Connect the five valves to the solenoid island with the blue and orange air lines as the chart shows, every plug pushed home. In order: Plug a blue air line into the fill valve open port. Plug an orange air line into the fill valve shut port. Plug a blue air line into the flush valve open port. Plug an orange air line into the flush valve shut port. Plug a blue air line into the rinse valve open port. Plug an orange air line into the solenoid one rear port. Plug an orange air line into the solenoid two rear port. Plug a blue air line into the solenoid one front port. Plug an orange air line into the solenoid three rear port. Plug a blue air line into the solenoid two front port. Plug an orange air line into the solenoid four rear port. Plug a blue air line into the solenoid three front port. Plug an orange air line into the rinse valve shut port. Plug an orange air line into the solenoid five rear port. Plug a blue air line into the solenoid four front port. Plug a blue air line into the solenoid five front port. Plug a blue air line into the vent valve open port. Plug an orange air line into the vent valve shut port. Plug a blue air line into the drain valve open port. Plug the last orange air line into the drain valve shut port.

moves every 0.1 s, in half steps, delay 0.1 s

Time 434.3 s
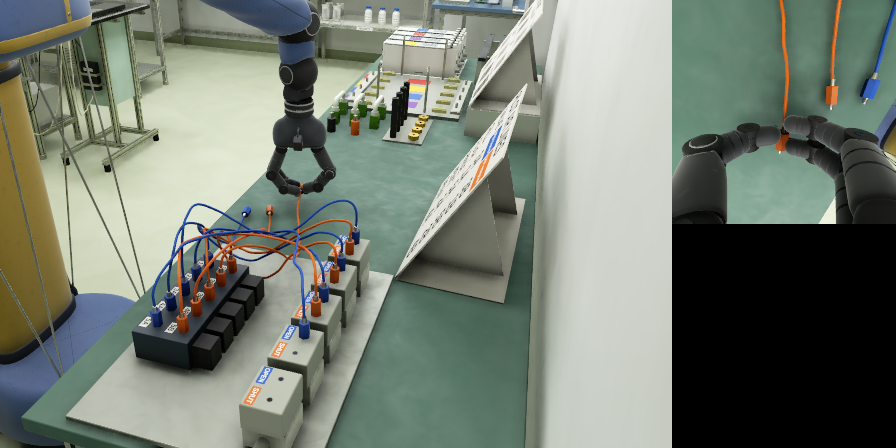C530 R483649544502600500400502506003t500485659i515509660m485512661e411507481

R495434478509518484500
R493420470512534480500t500512493i500492496m500489495
R493410465517552477500e416480409
R491408459523562479500t500513492i500492495m500488494e405484406
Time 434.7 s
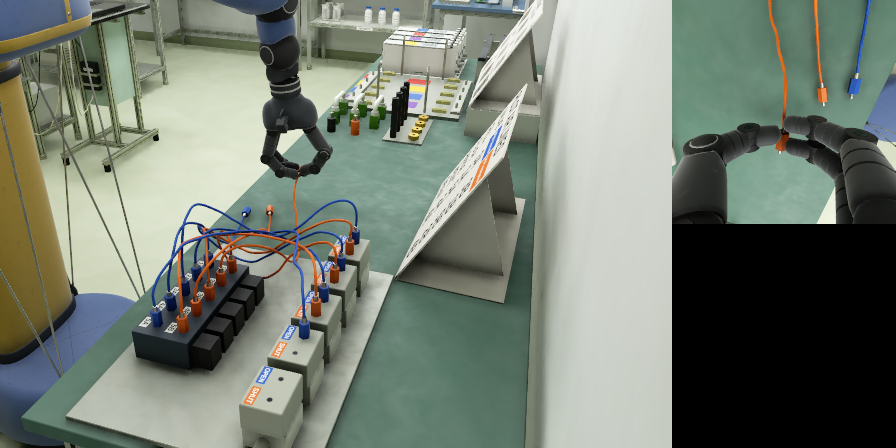C530 R482633538517598506406515531003t500485659i515508660m485512661e397502464

R493414454528570480500t500514492i500491495m500487494e396498406
R493424449532574483500t500514491m500487493e396512413
R490440444537576484500t500515491i500490494m500486493e389526417
R492446439541576487500e388530424
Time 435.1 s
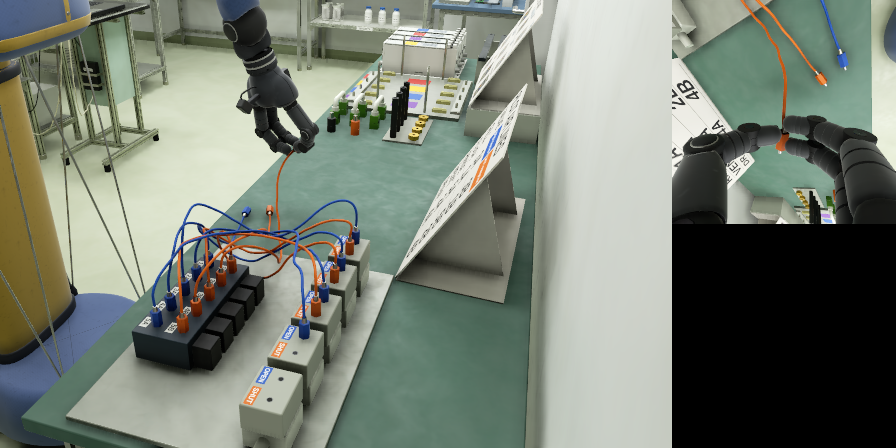C530 R481617527536593513438513578002t500485660i515508660m485512661e374502446

R490456435544576490500t500516490i500490494m500485492e388536431
R491460434548576492500i500489494e390534439
R489470433552576495500e389538447
R491472434554574495500t500517489i500488493m500484491e394534455
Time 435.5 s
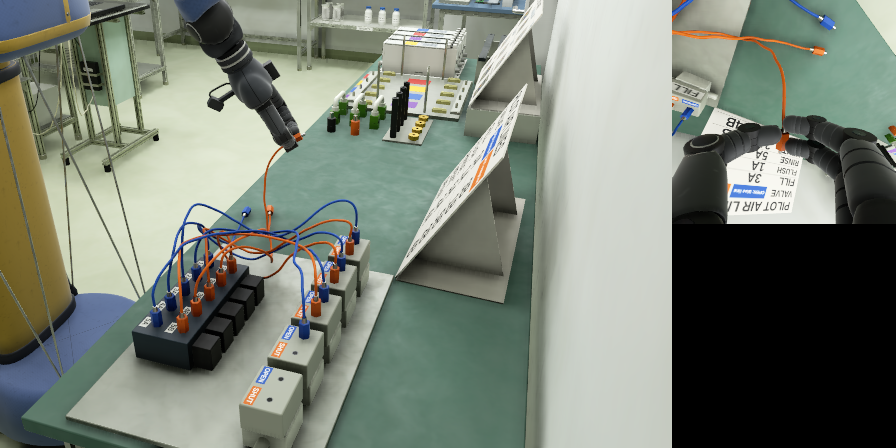C530 R479608512550584519491484598002t500485660i515508660m485512661e351508434

R490478432557572496500e395534462
R490480432561570499500t500518488m500483491e398532467
R492480431564568500500
R492482431566566500500t500519487i500487492m500482490
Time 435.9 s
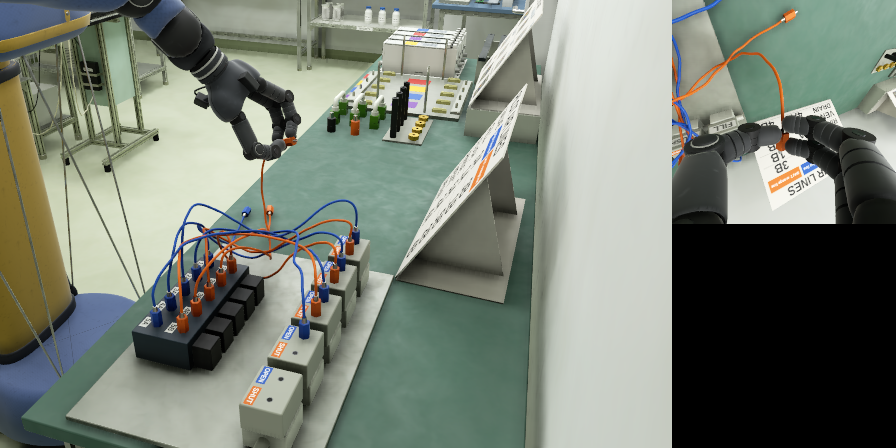C530 R478604498562575523539444573002t500485660i515507660m485512662e330514427

R491486430566564500500
R493486429569560501500
R495486428572556502500
R495486428573552501500e434512492
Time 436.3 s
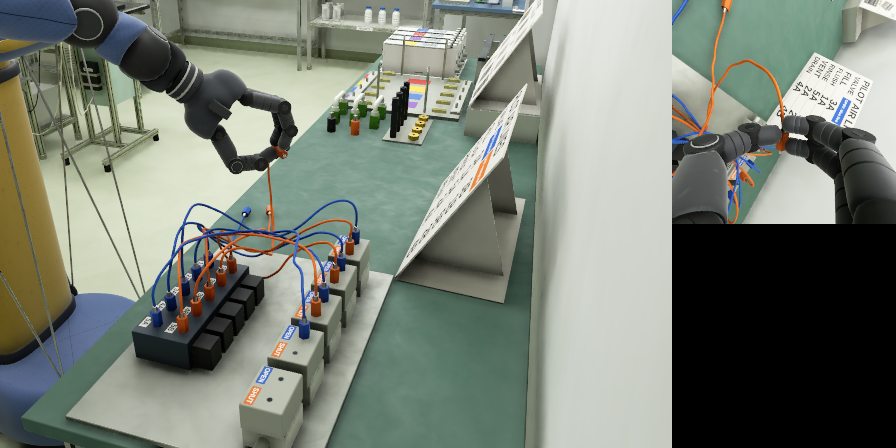C530 R477601482573563527562422513002t500485660i515507660m485512662e313519424

R496490425575550500500
R496492422577546499500
R496496418577540499500
R497498415576536497500
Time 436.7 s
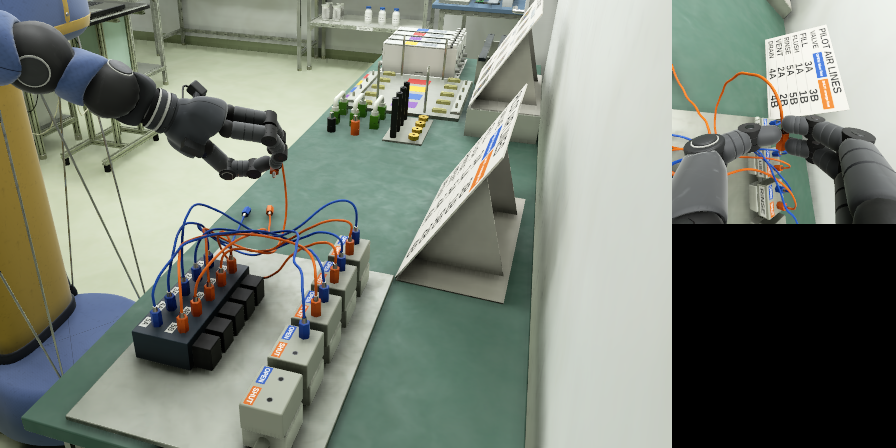C530 R477599465583547531556434450001t500485660i515506660m485512662e302522424

R500502411575530496500
R501506406574526494500e493528504
R505508400569520492500
R506512394559514491500
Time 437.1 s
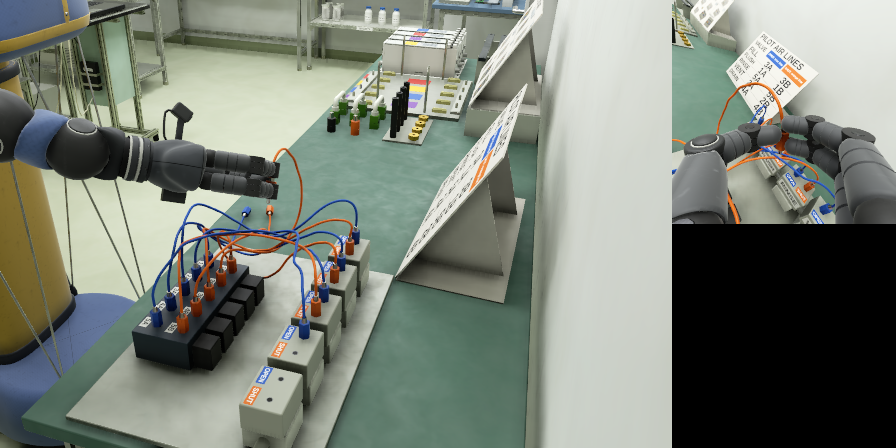C530 R477600444590527534541471413001t500485660i515506659m485512662e299527424

R510518388548508488500
R513522386535506485500
R517530384519504485500e561572519
R523534387508502486500e573580526
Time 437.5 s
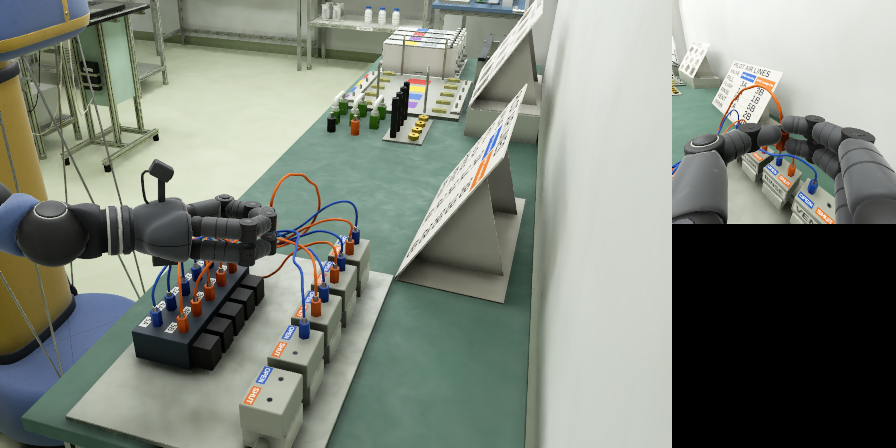C530 R480605418593509535536492407001t500486660i515506659m485512662e306539427

R530542400504502486500e582602537
R530558418503502489500e584618550
R529568457e572610552
R525566491500504496500e558590548
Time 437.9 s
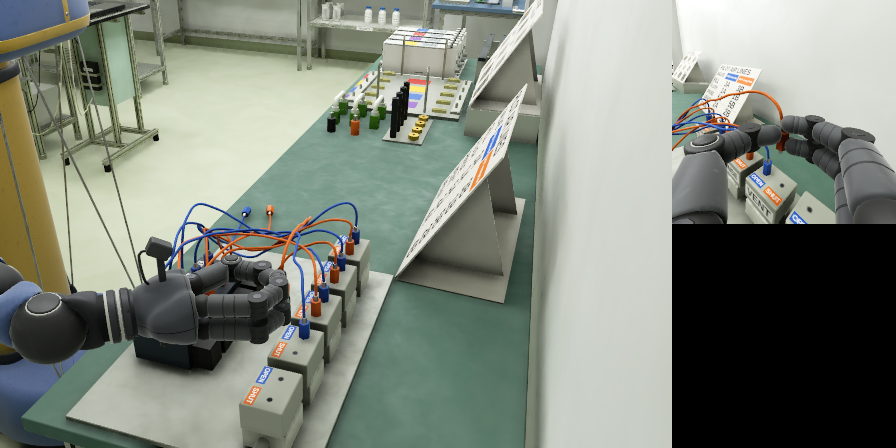C530 R486616400593502536536493407001t500486660i515506659m485512662e321558434

R515550508e541564537
R507532510t500519488i500489493e528544526
R503516505t500519487i500488493e521528518
R501510506t500516489i500491494m500484491e519522515
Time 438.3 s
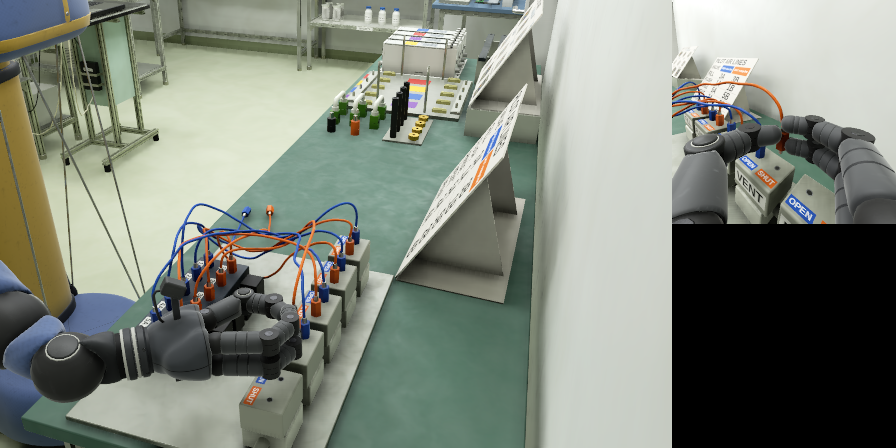C530 R488624401594501535535492407001t500486660i515506660m485512662e325567439

R501502502t500515490i500491495m500485492e516518512
R501498502e513516511
R500496504e513514511
R498496505e512512509
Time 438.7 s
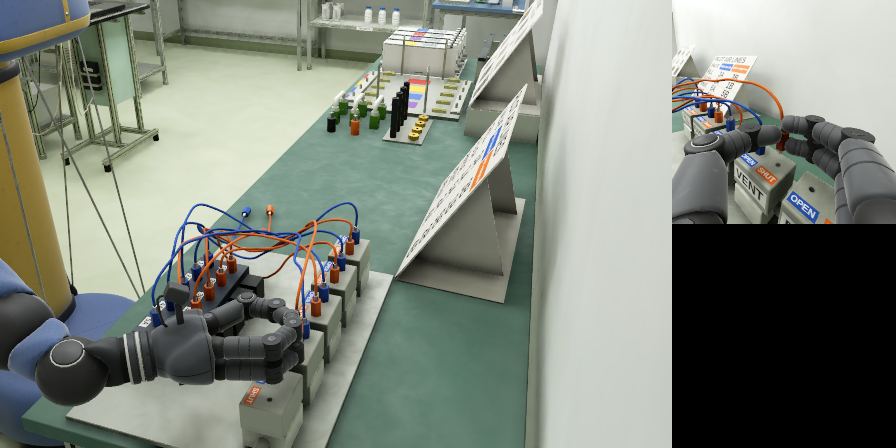C530 R489625401594501535535492406001t500486660i515506660m485512662e325568440

Re514510508
hold
hold
hold
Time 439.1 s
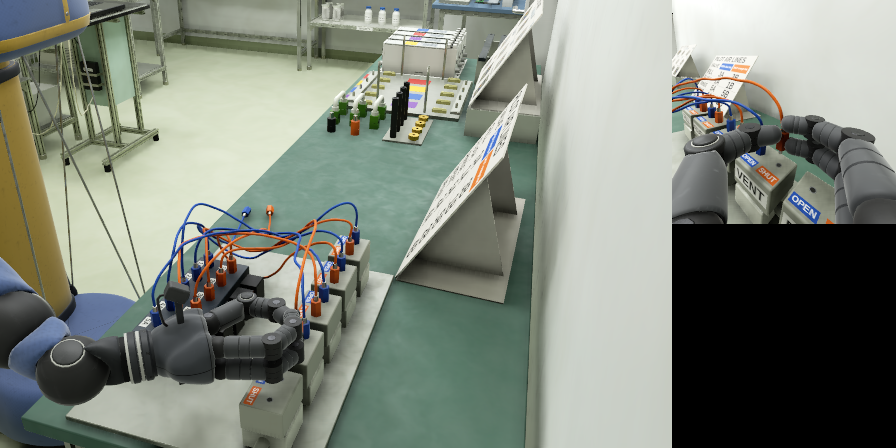C530 R488625401594501535534492406001t500486660i515506660m485512662e325568440

hold
hold
hold
R491508500502500499500
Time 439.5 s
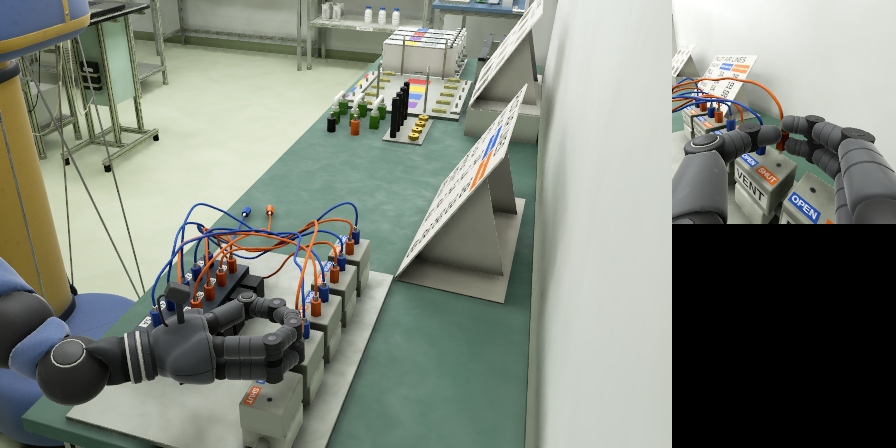C530 R489625401594501535534492406001t500486660i515506660m485512662e325568440

R486518499e513532520
R489516501502500499500t500516490i500490494e513532520
R500506504e520522516
R506500506t500515490i500491494e523514513
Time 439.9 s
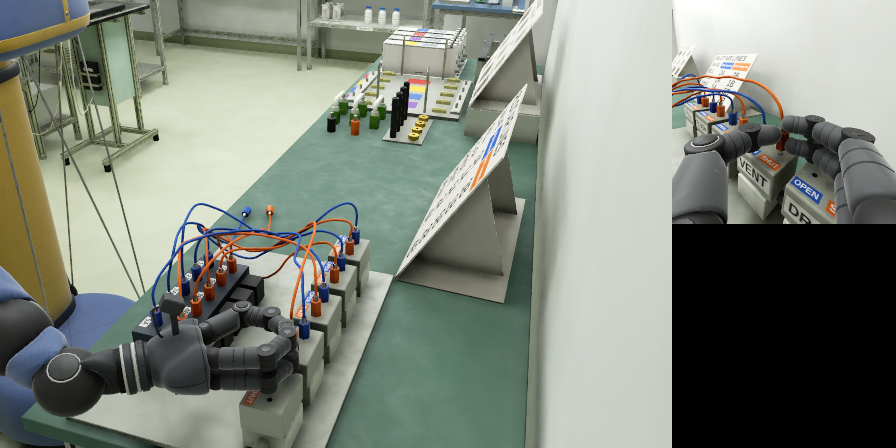C530 R487629401594500535535493406001t500486660i515506660m485512662e325573442

R506498506e523512513
R500500504e522512511
R497504504
R495506503t500515490m500483491
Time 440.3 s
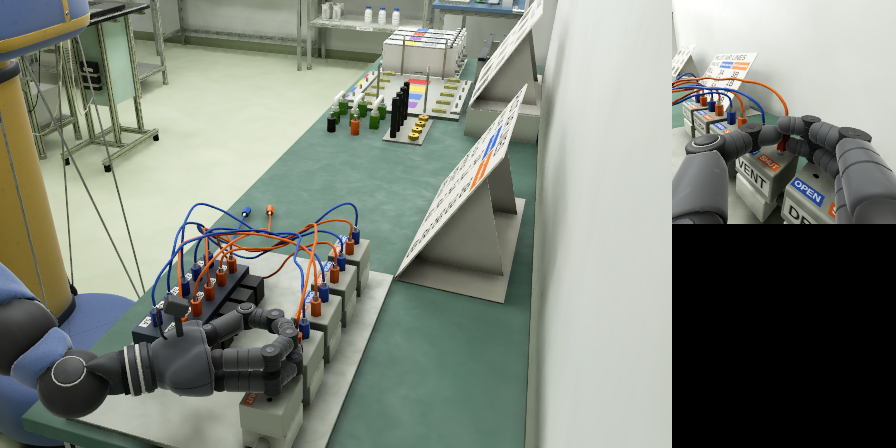C530 R488630401594500535534493406000t500487660i515500656m485513662e326574443

R495506503t500516489i500496498m500482490
Rt500518488i500494497m500480489
Rt500518487i500494496m500479488
Ri500494496
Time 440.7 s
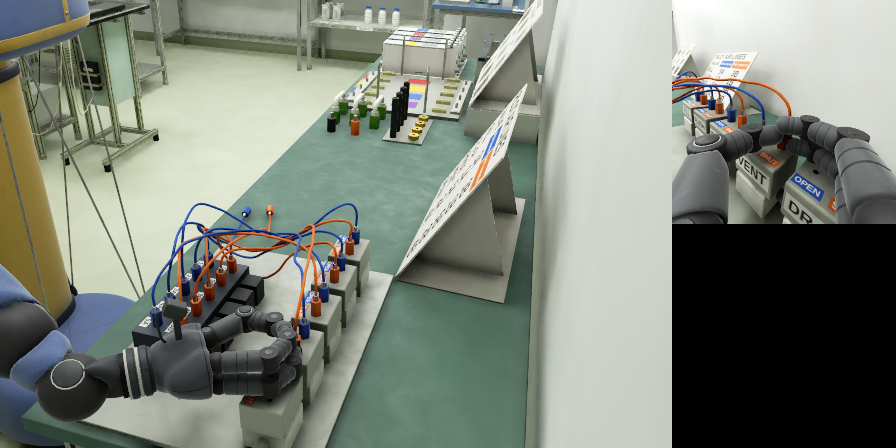C530 R488631400594500535534493406000t500488660i515500656m485514663e326574443

hold
R498502505
R498508505
R497514504
R497518504
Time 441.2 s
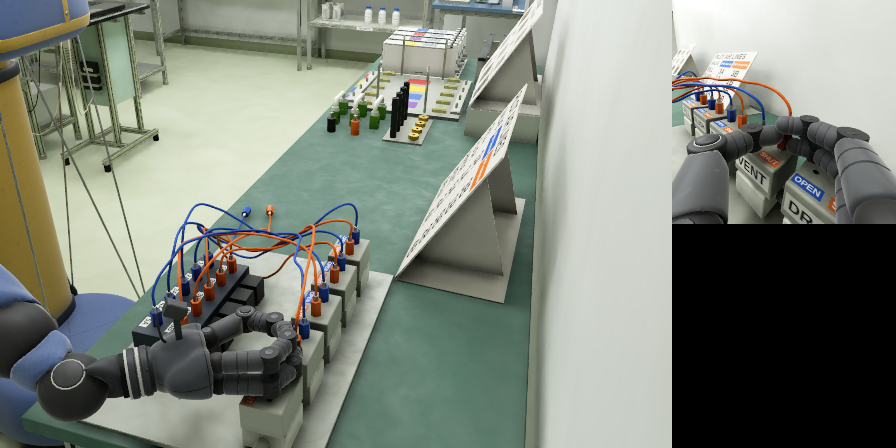C530 R488631400594499535534493406000t500488660i515500656m485514663e327575444

R499522503
hold
hold
R497510504
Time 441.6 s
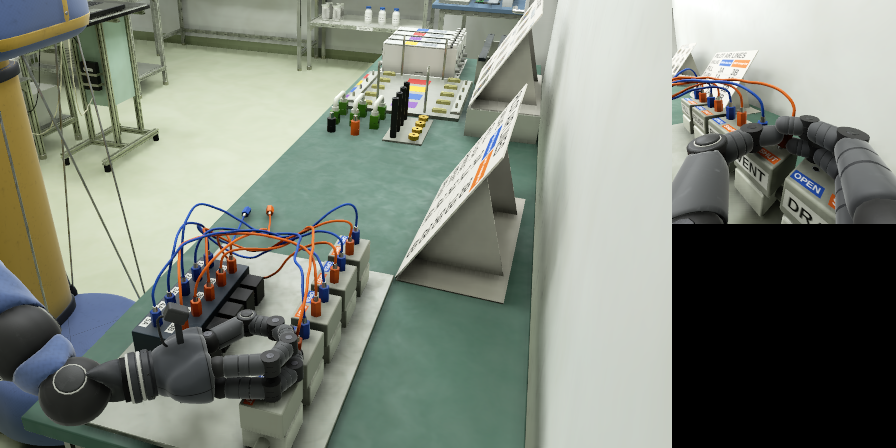C530 R488632400594500534534492406000t500488660i515500656m485514663e329575444

R496504505
R496500505
R496498505
hold
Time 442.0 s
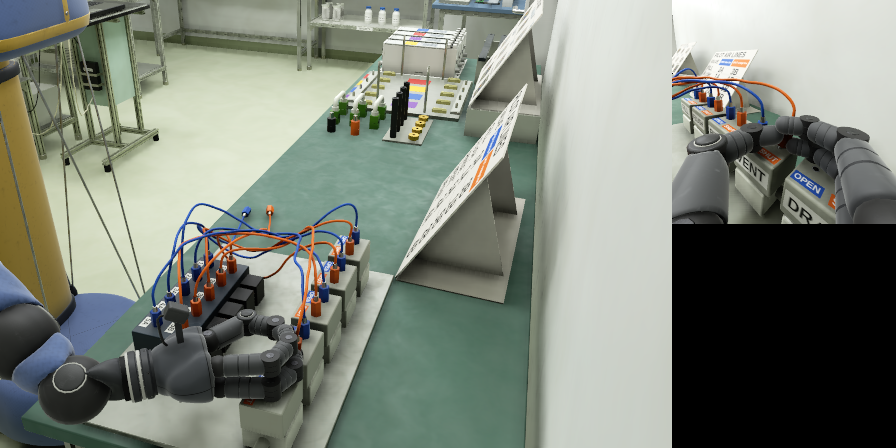C530 R488632400594500534534493406000t500488660i515500656m485514663e327575444

R497498506
hold
hold
R496494505
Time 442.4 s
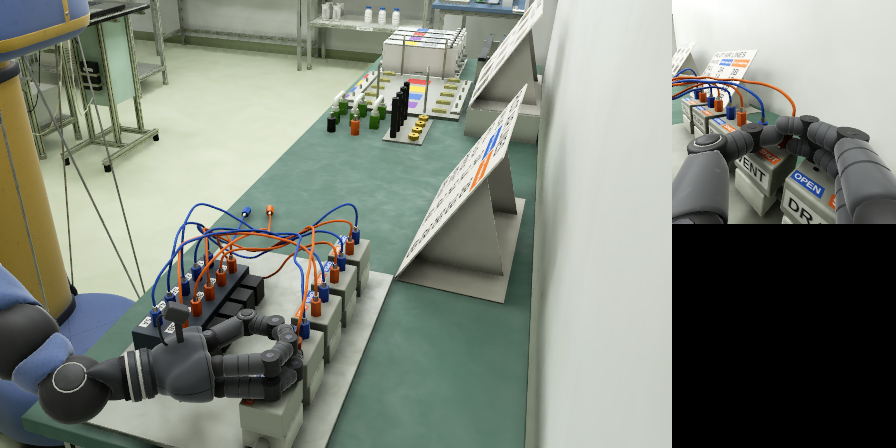C530 R488632400594500534534492406000t500488660i515500656m485514663e327575443

R496490505
R496484505
R497478506
R497474506
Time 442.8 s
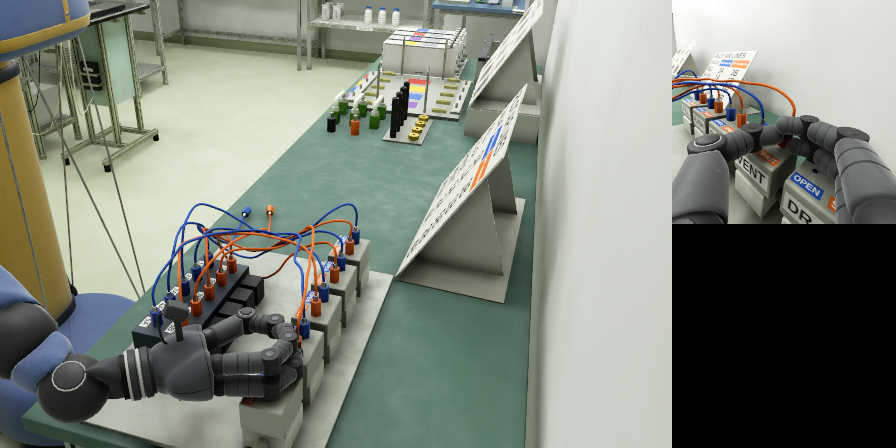C530 R488630400594500535534493406000t500488660i515500656m485514663e325574442

R496468502
R493456499499500503500
R485442501497500504500
R478424519496498509500
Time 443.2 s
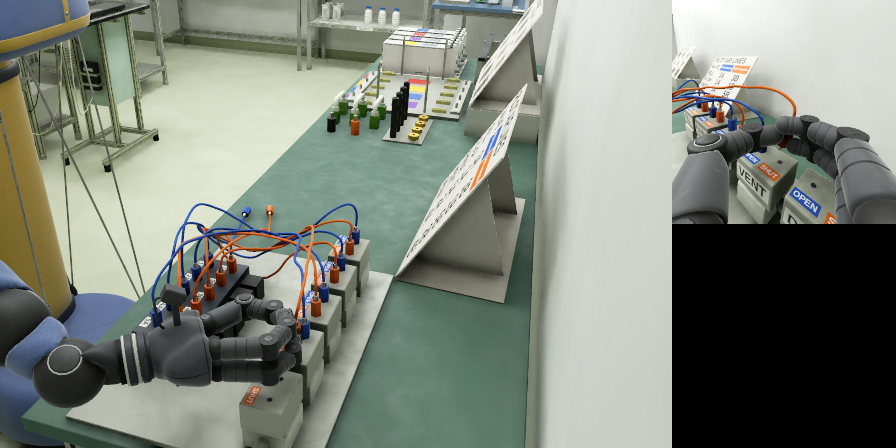C530 R487623400594501534534493406000t500488660i515500656m485514663e319568439

R476416543493498513500e439426458
R476418572481498515500e435410456
R478432594467496515500e440408462
R483446603452492512500e459414470
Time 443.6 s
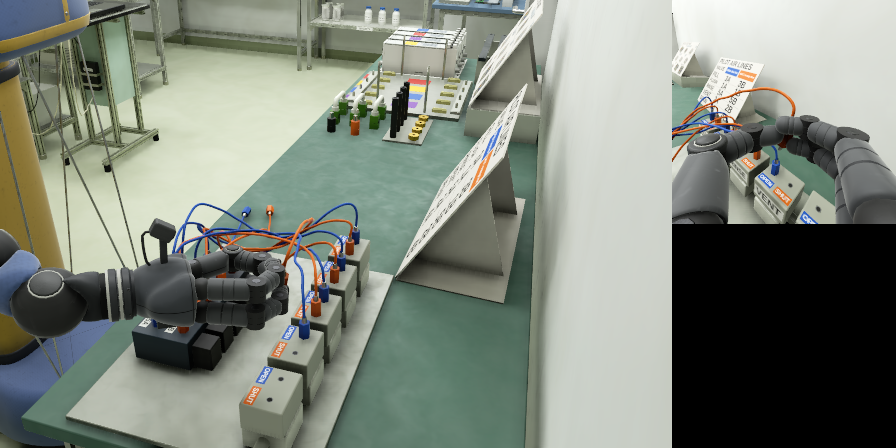C530 R482608411593513534536487407000t500488660i515500656m485514663e303550429

R485460602441486509500
R488468600433480507500
R491474596429474507500
R493478592426470506500
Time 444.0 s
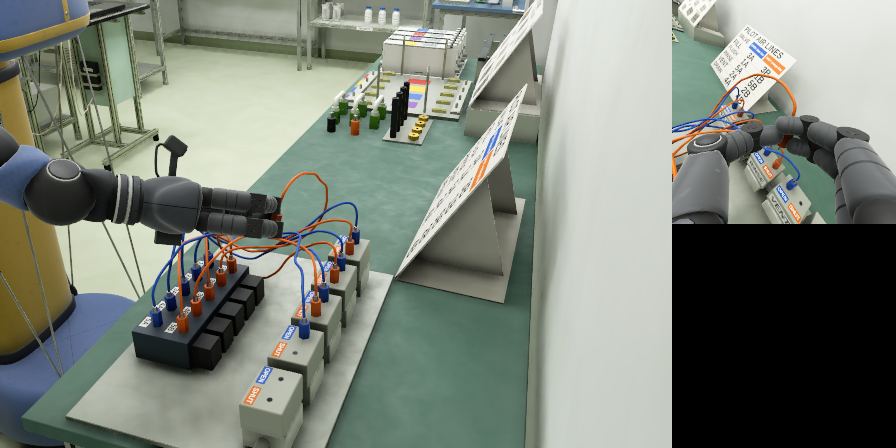C530 R480601432588534532546451426000t500488660i515500656m485514663e298535426

R494482590425466504500
R496488589424460503500
R498490585426456502500e540480499
R502494583428454501500e550482500
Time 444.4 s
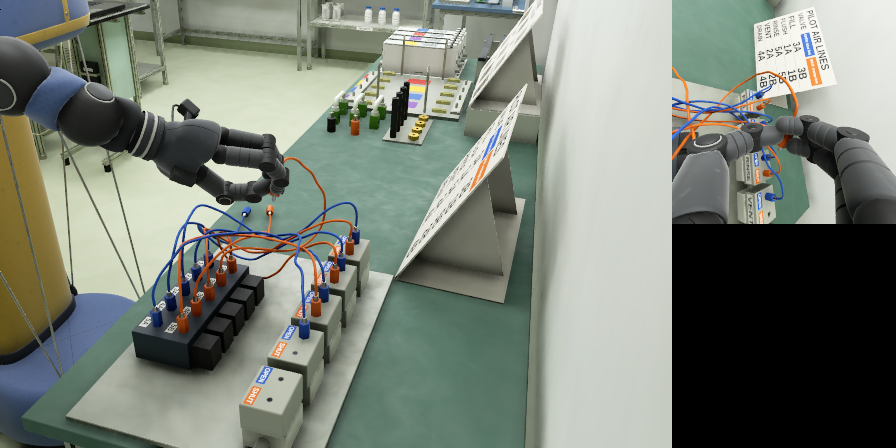C530 R479599451579553529560424476000t500488660i515500656m485514663e303530425

R504496582428450501500
R503502580430446502500
R505502579432442501500
R506504579434440500500
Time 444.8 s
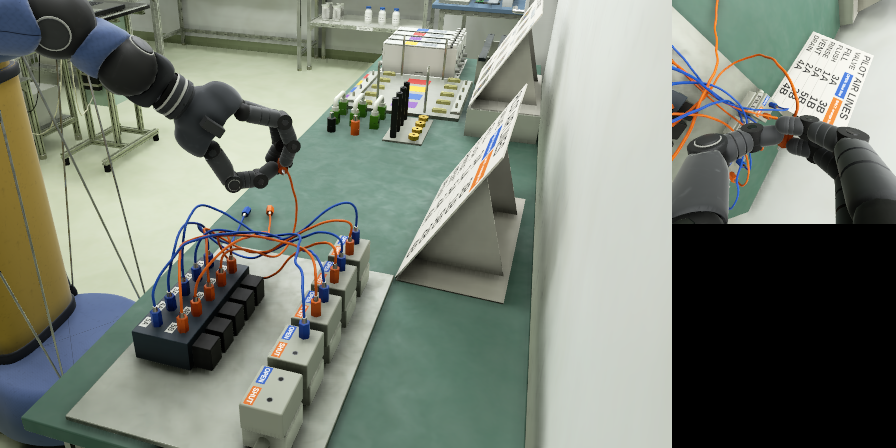C530 R479600467569568526556427540000t500488660i515500656m485514663e315528425

R508506578436438500500
R508508578439434501500e581488515
R510508577441432500500e582484517
R510510577444430501500e587484521
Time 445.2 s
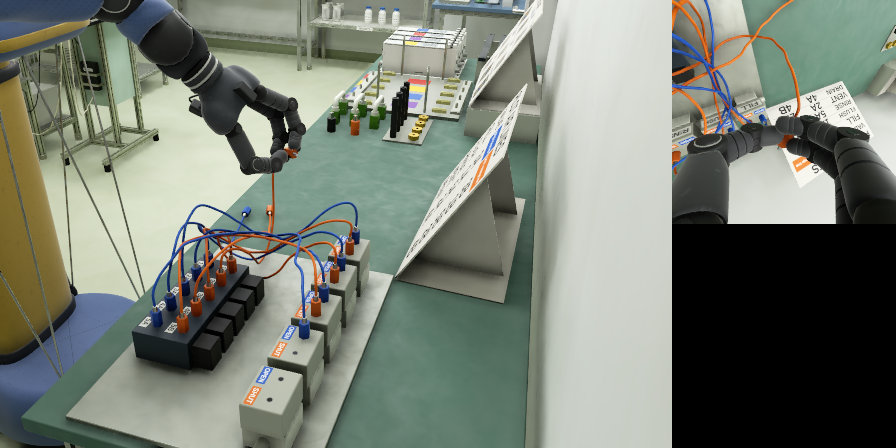C530 R481602483558578522523458588000t500488660i515500656m485514663e331525428

R510512577446430502500e589484525
R510512577449428503500
R510516577452426503500
R510520577455426504500
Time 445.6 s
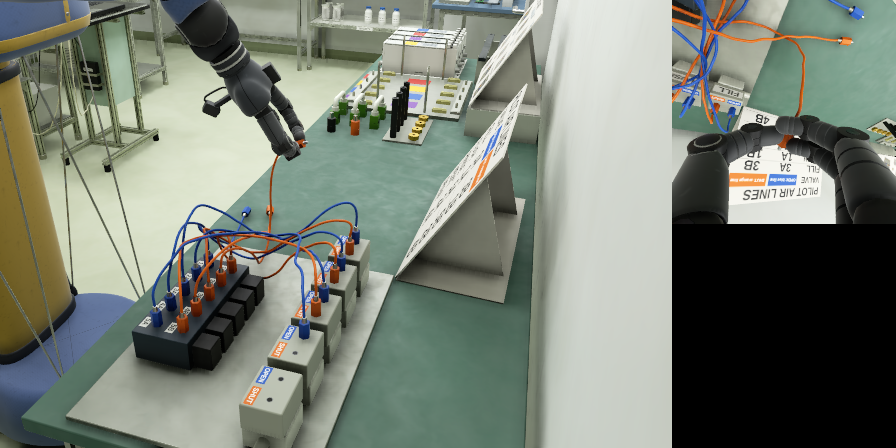C530 R483606499547587518472495596000t500488660i515500656m485514663e350522434

R512524576456426508500
R513528577459424509500e604476553
R513534577463424511500
R512544576466426514500
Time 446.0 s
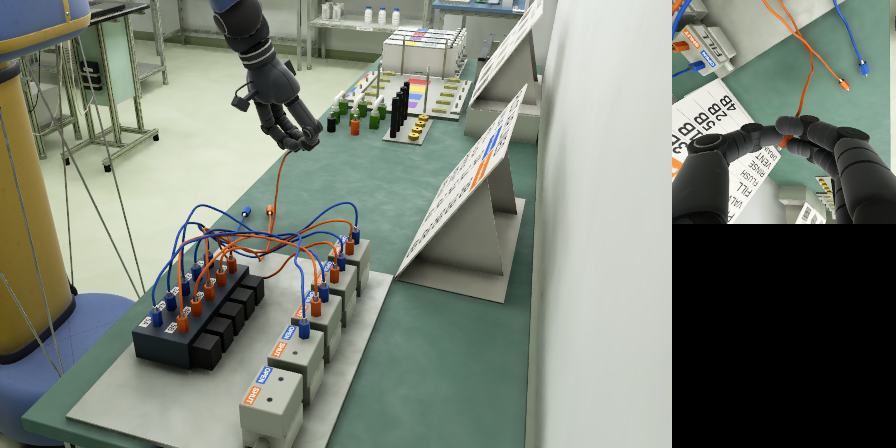C530 R486612514533593513425518563000t500488660i515500656m485514663e372517444

R511552574470426516500
R511566567473430517500
R513576561478438519500
R511586553484450520500
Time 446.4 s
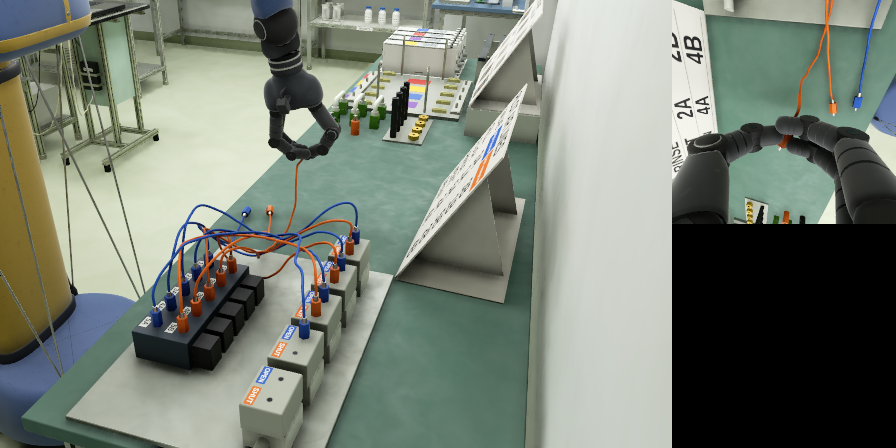C530 R489626529516598507402515512000t500488660i515500656m485514663e393518461

R509588545488464520500
R506582531490482515500e557532571
R502570517494494510500e541532555
R499552507496500505500
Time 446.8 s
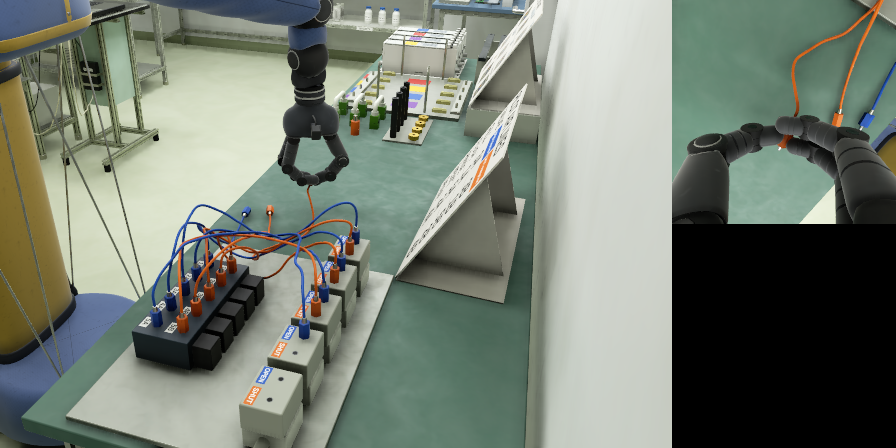C530 R490644536502600501401502489000t500488660i515500656m485514663e406524476

R497538504498502501500
R496520502
R499504503500500500500
hold
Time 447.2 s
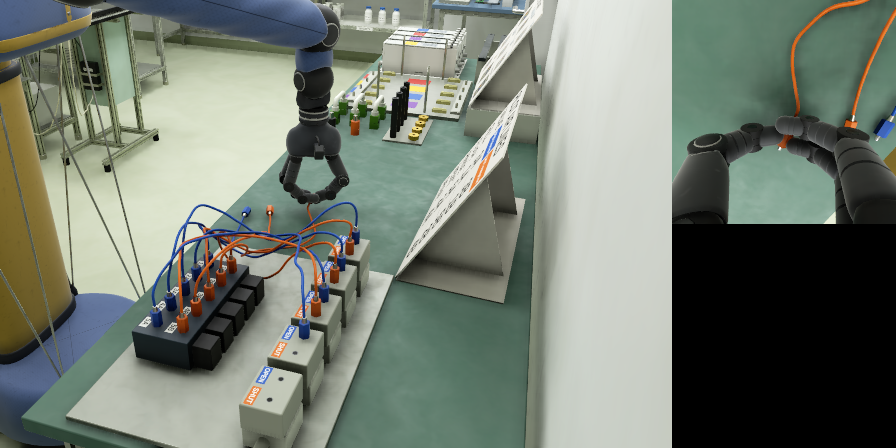C530 R490652537500600500401500489000t500488660i515500656m485514663e407528478

R499496503
hold
hold
hold
R504500511500502500500
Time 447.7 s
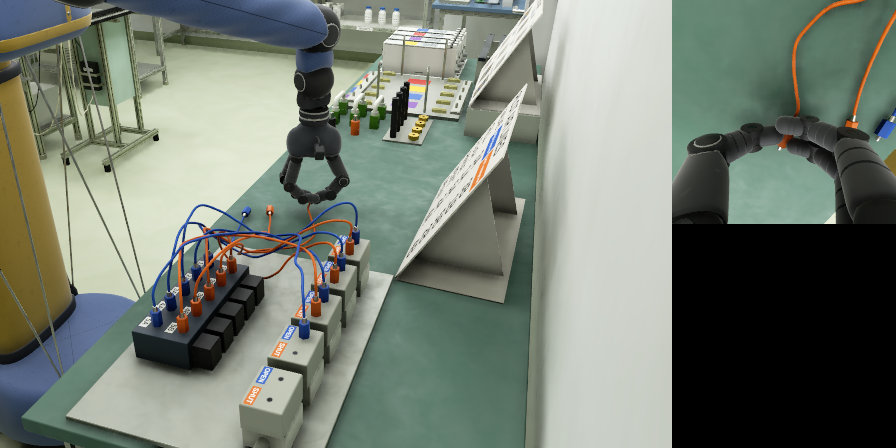C530 R490652537500600500401500489000t500488660i515500656m485514663e407528478

R510502522500506500500
R513506527497508499500
R515508528497508499500
R512508523499508498500
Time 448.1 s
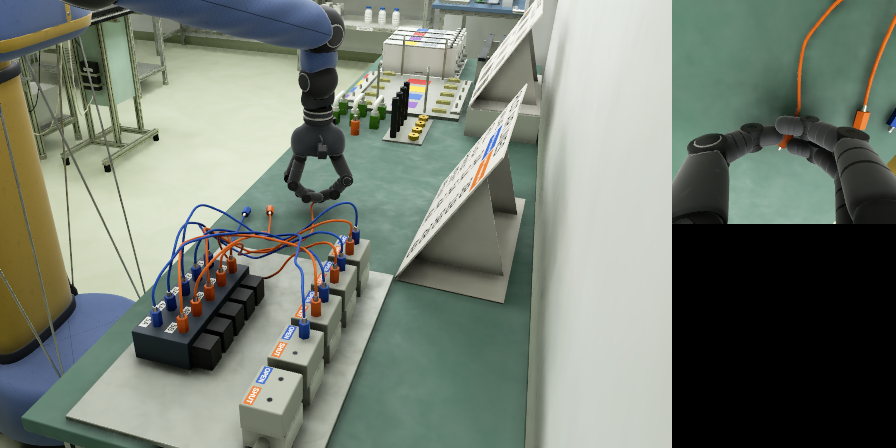C530 R493653541500600500400500494000t500488660i515500656m485514663e411529483

R508508519
R503508510500502500500
R500510504
R499508503
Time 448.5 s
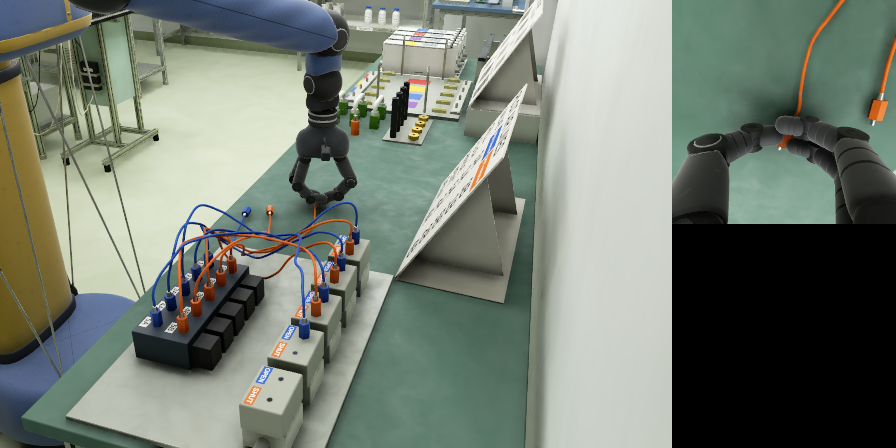C530 R495656543500600500400500496000t500488660i515500656m485514663e412531485

Rt500513491i500496497m500484491
R499498503t500505497i500498499m500494497
Rt500499500i500501500m500501500
Rt500498500i500502500m500502500
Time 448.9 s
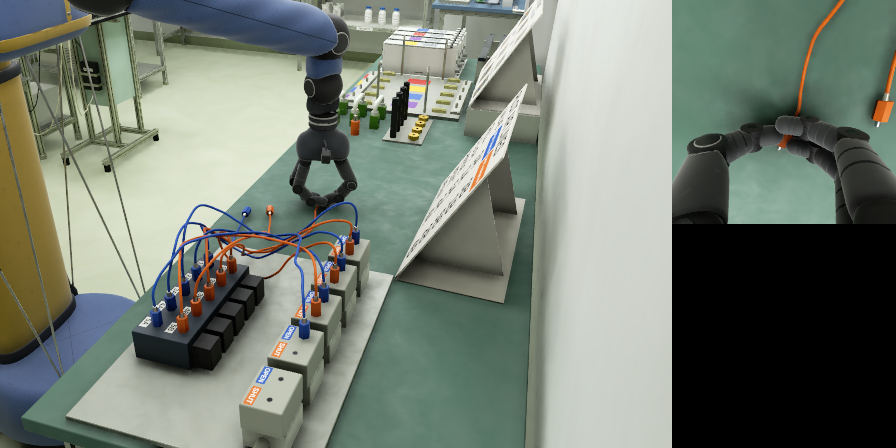C530 R495657544500600500400500496000t500487660i515500657m485514663e412532486

Rt500497500i500504500m500504500
Rt500496500i500505500m500505500
Rt500489499i500517502m500510498
Rt500491499i500518503m500506498
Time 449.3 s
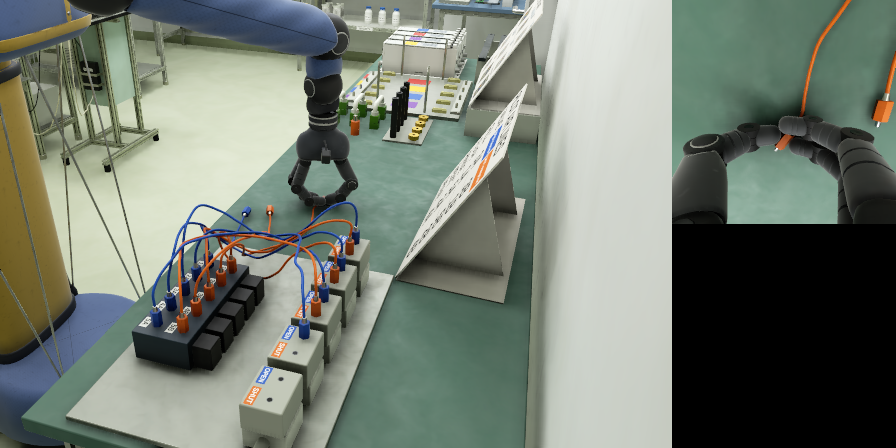C530 R495657544500600500400500496009t500482660i515507657m485520662e412532486

Rt500494499
Rm500500499
Ri500503501
hold
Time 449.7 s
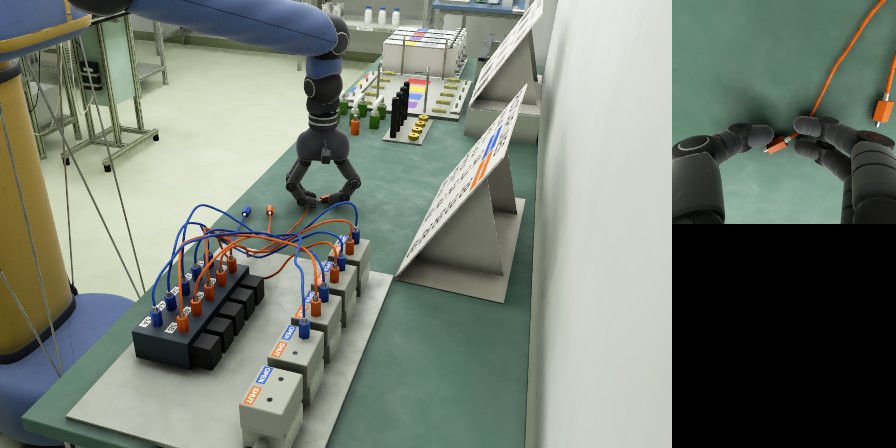C530 R495657544500600500400500496024t500476659i515521660m485523660e412532486

hold
R496494502i500501500
R496488502
R499482503
